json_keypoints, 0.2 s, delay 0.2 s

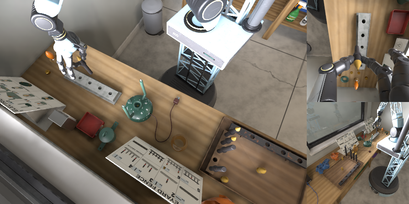R 591 -347 262, 0 0 -100, 98 21 0, 15, tips 0 -22 175, 30 95 176, 0 16 178, -30 95 176. Base. Camera 681 312 974, -22 -28 -93, -68 73 -6
{"arm": {"points": [590.7, -346.6, 382.4, 574.1, -350.5, 262.4, 608.0, -343.3, 262.4], "thumb": [0.0, -21.8, 175.1], "index": [30.3, 94.7, 175.8], "middle": [0.0, 16.2, 177.5], "ring": [-30.3, 94.8, 176.0]}, "base": [0.0, 0.0, 0.000]}

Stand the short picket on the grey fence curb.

{"arm": {"points": [601.9, -353.4, 374.0, 592.4, -355.9, 254.0, 612.2, -351.7, 254.1], "thumb": [0.0, -4.7, 168.1], "index": [30.3, 94.8, 175.7], "middle": [0.0, -11.2, 164.3], "ring": [-30.3, 95.1, 176.2]}}
